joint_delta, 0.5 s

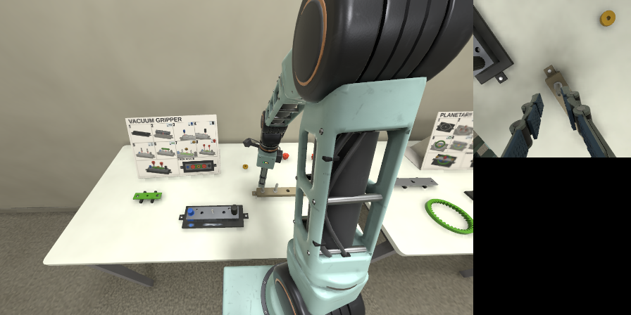R joints -16 17 -15 124 7 41 -78, 414 14 122, 0 0 -100, 96 -28 0, 33. Torso joints 396. Base. Camera 1 133 674, 70 -2 -71, -2 -100 0

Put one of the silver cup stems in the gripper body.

R543526534497490471344500
